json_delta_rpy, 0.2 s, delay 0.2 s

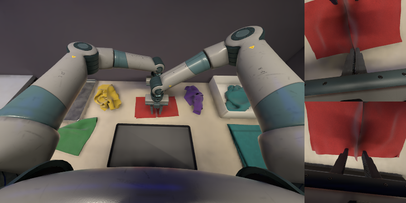R 485 -13 40, 0 0 -100, 0 -100 0, 42. L 627 -10 47, 0 0 -100, 0 100 0, 4. Base. Camera 129 2 685, 56 2 -83, 3 -100 0

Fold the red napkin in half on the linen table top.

{"right": {"position": {"x": 1.0, "y": -0.1, "z": -7.6}}, "left": {"grip": 0.04}}
